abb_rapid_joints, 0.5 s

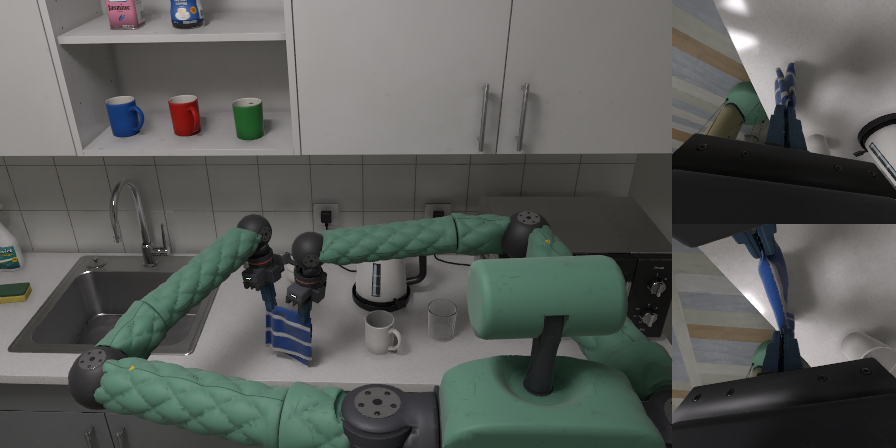R joints 99 -11 -91 87 94 -80 37, 577 435 1082, 7 13 -99, 88 -48 0, 4. L joints 84 81 -76 112 101 -98 -86, 629 527 1083, -9 -14 -99, 88 -48 -1, 3. Torso joints 681. Camera -633 254 2027, 87 7 -49, 6 -100 -3
T_ROB_R: MoveAbsJ [99.2,-11.3,-91.4,87.2,93.7,-80.0,37.3], vmax, fine, tool0;
T_ROB_R: g_MoveTo 3.6;
T_ROB_L: MoveAbsJ [84.2,80.6,-76.0,111.6,101.0,-98.1,-86.2], vmax, fine, tool0;
T_ROB_L: g_MoveTo 3.4;
Set_torso [680.6];

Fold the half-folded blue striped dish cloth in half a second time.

T_ROB_R: MoveAbsJ [96.9,-10.0,-89.7,88.0,96.4,-80.4,15.8], vmax, fine, tool0;
T_ROB_R: g_MoveTo 4.6;
T_ROB_L: MoveAbsJ [83.2,86.3,-75.4,117.5,102.2,-95.5,-65.0], vmax, fine, tool0;
T_ROB_L: g_MoveTo 5.4;
